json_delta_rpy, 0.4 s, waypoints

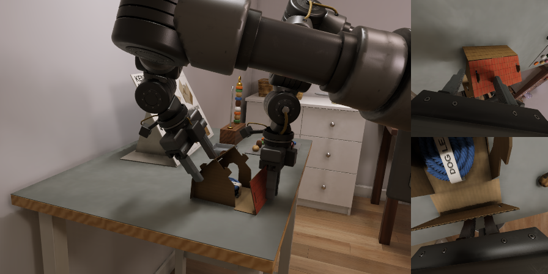R 371 53 21, 1 0 -100, 13 -99 0, 19. L 504 148 86, -30 -47 -83, 8 -88 47, 65. Camera 112 774 346, 51 -82 -25, -84 -54 4

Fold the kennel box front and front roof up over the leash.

{"right": {"position": {"x": 7.2, "y": 1.5, "z": 19.5}, "rotation": {"roll": 1.3, "pitch": -6.1, "yaw": -0.1}}, "left": {"position": {"x": -0.9, "y": -0.2, "z": -3.9}, "rotation": {"roll": 0.7, "pitch": 0.0, "yaw": -0.2}, "grip": 0.59}}
